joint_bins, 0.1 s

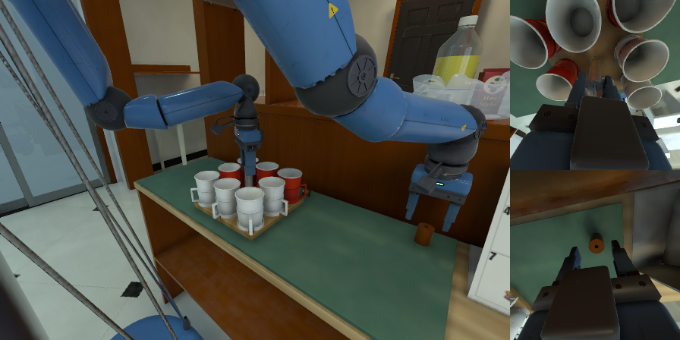R joints 24 33 48 3 -74 -25, 596 -434 79, 13 0 -99, 1 -100 0, 59. L joints -30 11 91 0 -102 1, 449 2 135, 1 0 -100, -49 -87 0, 33. Torso joints 711. Base. Camera -3 -444 393, 68 63 -38, 67 -74 -2

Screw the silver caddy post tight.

128 128 128 128 128 128 161 128 128 128 128 128 173 91 128 128 128 128
